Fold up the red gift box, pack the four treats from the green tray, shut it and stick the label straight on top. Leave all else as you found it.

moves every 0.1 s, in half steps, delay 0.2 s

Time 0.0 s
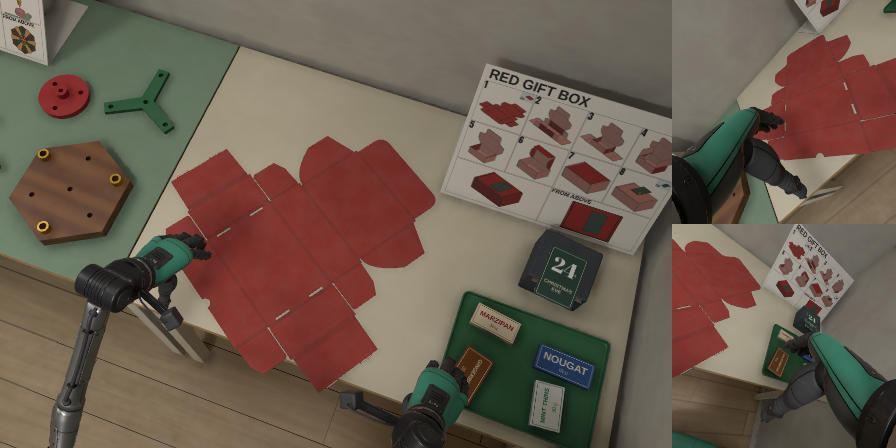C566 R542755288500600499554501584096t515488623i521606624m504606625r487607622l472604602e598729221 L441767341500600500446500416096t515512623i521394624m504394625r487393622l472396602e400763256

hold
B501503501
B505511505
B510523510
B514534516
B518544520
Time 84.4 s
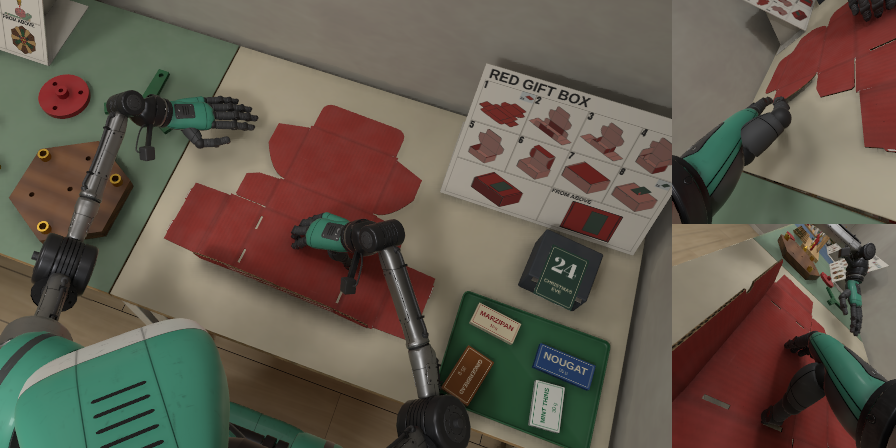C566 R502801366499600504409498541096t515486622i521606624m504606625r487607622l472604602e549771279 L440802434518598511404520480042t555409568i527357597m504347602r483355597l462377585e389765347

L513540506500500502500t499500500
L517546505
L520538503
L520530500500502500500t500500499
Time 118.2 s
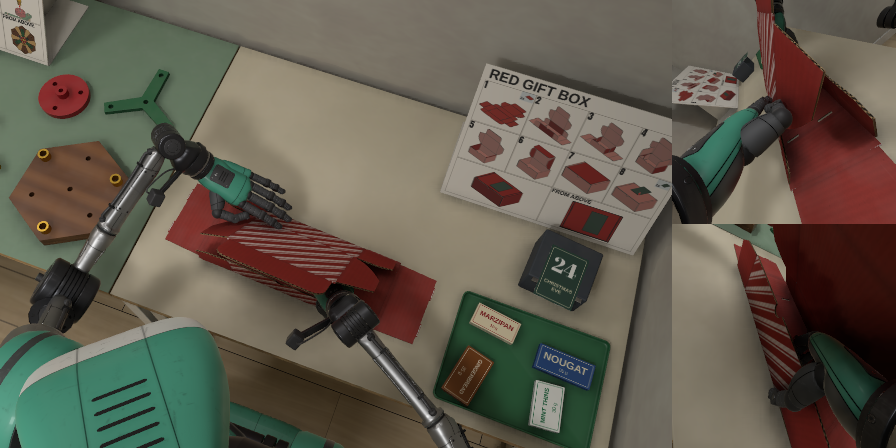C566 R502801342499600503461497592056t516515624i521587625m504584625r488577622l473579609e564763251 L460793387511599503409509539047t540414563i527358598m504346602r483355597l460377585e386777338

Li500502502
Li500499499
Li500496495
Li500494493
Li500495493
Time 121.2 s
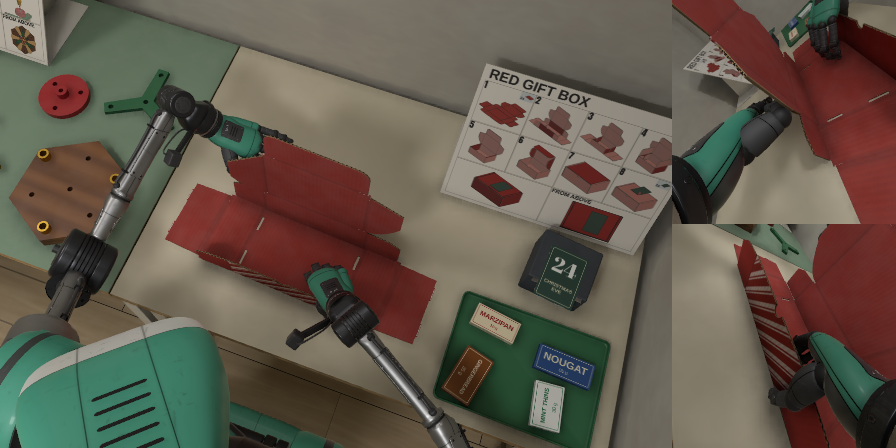C566 R502801342499600503461497592056t516515624i521587625m504584625r488577622l473579609e564763251 L464787410510599505403509522048t540414562i527355596m504346602r483355597l460377585e397764348

hold
hold
L496506511500498498500
L491510519
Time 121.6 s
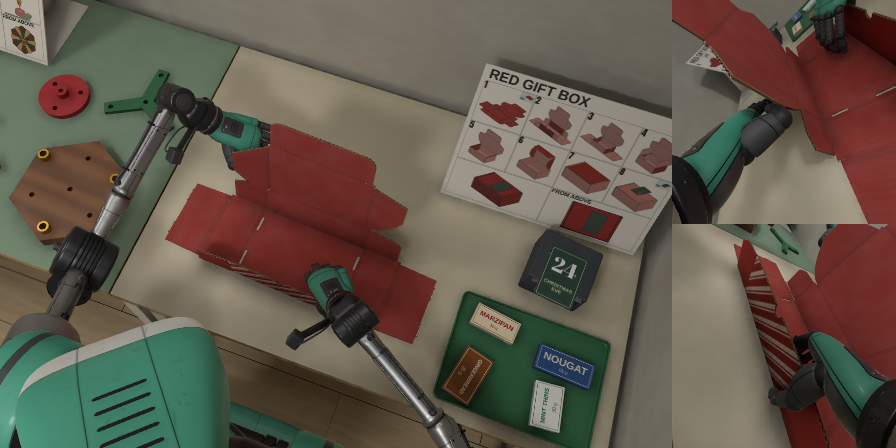C566 R502801342499600503461497592056t516515624i521587625m504584625r488577622l473579609e564763251 L464788411510599505403508521048t540414563i527355596m504346602r483355597l460377585e398763349

L486512522
L484510522500498500500
L477512524500496500500
L471512527500494500500
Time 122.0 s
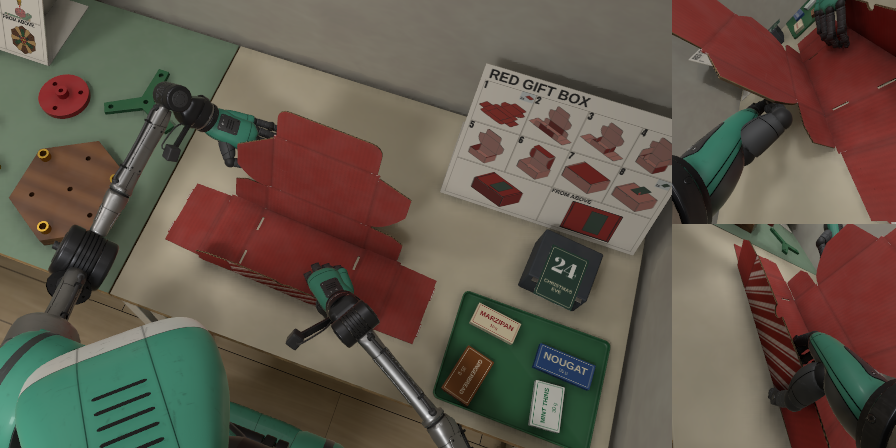C566 R502801342499600503461497592056t516515624i521587625m504584625r488577622l473579609e564763251 L462789415511599505402510519048t539414563i527355595m504346602r483355597l460377585e398762349

L459514527500492500500
L447514525500486500500
L433514521500480500500
L428512516500474500500
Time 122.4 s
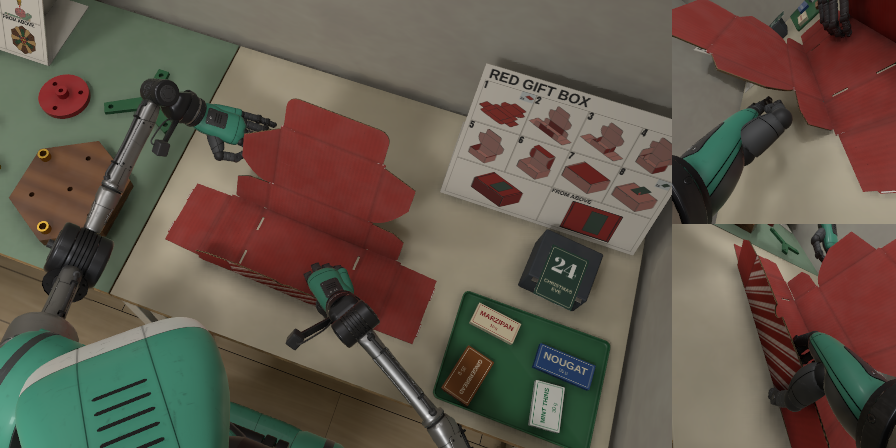C566 R502801342499600503461497592056t516515624i521587625m504584625r488577622l473579609e564763251 L453792420511599506401510513048t539414563i527355595m504346602r483355597l460377585e394762349

L423512511500470502500
L425510509500468502500
L450506505500478500500
hold
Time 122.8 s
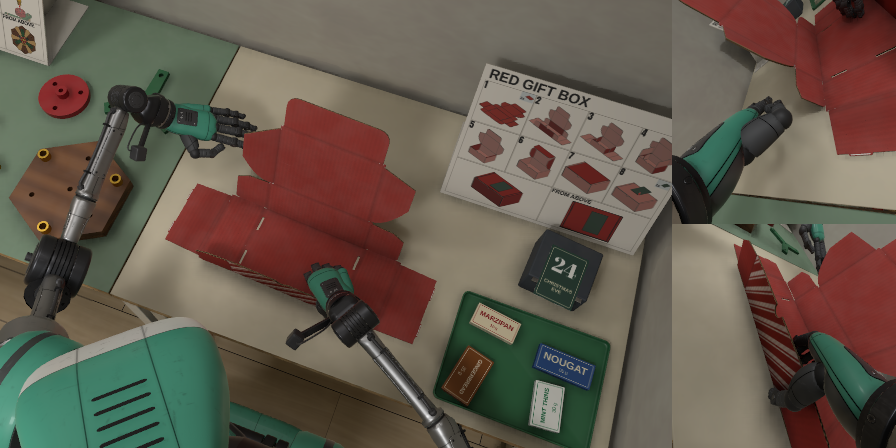C566 R502801342499600503461497592056t516515624i521587625m504584625r488577622l473579609e564763251 L438794422509599508401509493048t539414563i527355595m504346602r483355597l460377585e383767345

hold
hold
hold
L506500489496486501500
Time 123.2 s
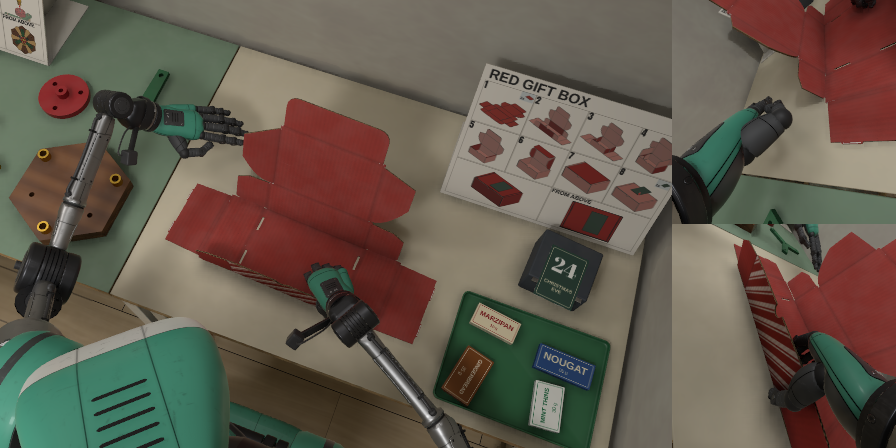C566 R502801342499600503461497592056t516515624i521587625m504584625r488577622l473579609e564763251 L435794423509599509401510489049t539414563i527355595m504346602r483355597l460377585e381768344

L512496476493472503500
L516494468493464503500
L518492467495464503500
L518494469495464503500
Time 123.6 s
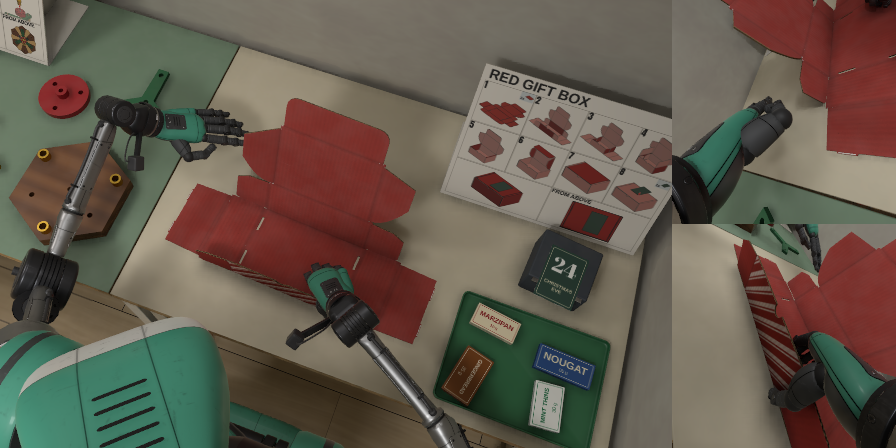C566 R502801342499600503461497592056t516515624i521587625m504584625r488577622l473579609e564763251 L437793418506600507404508473049t539414563i527355595m504346602r483355597l460377585e378772340

L520494469495464503500
L518496469493464503500
L518494469493464503500
L515494470493464503500
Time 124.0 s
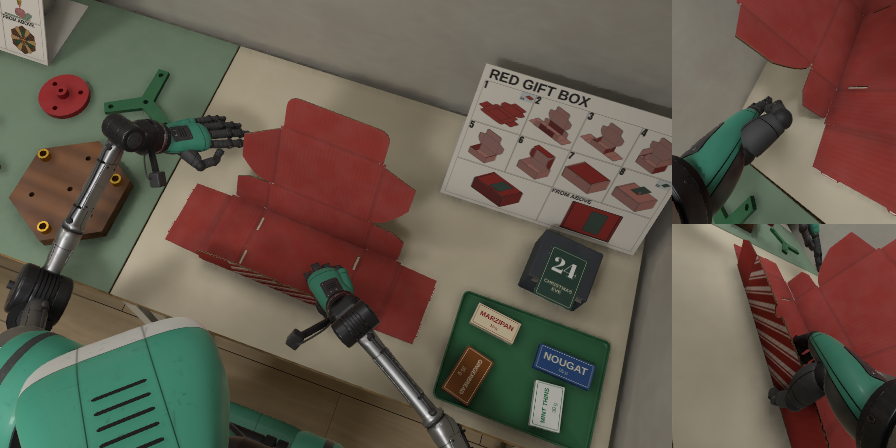C566 R502801342499600503461497592056t516515624i521587625m504584625r488577622l473579609e564763251 L440791411503600505414505449049t539414563i527355595m504346602r483355597l460377585e375776335

L517496471493464503500
L518496469493464503500
L518496469493464503500
L515494470495464503500
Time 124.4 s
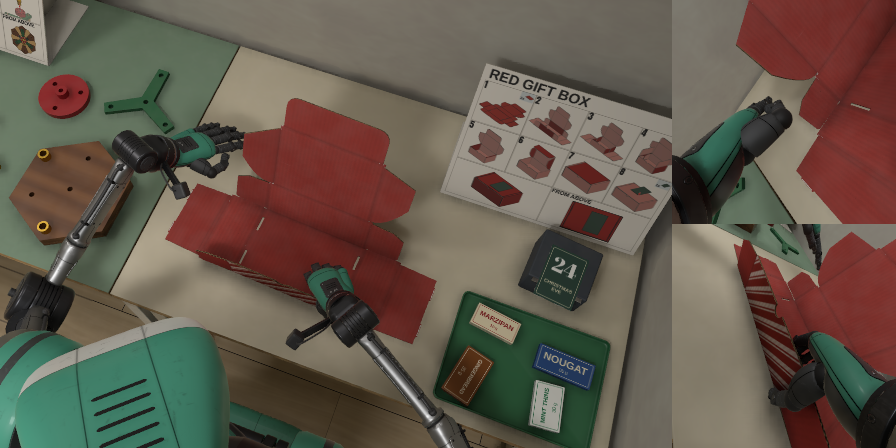C566 R502801342499600503461497592056t516515624i521587625m504584625r488577622l473579609e564763251 L443790403500600501432501427049t539414563i527355595m504346602r483355597l460377585e375779332

L515494470495464503500
L518494469493464503500
L515494470493466503500
L511498482495478503500
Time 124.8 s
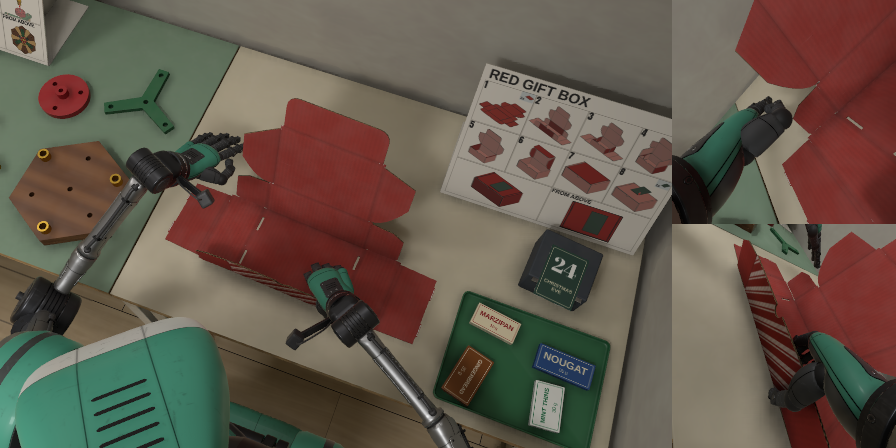C566 R502801342499600503461497592056t516515624i521587625m504584625r488577622l473579609e564763251 L446788397499600498451498413049t539414563i527355595m504346602r483355597l460377585e378782331

hold
hold
hold
Lt513497506i499506507m500508508r501507507l502503504
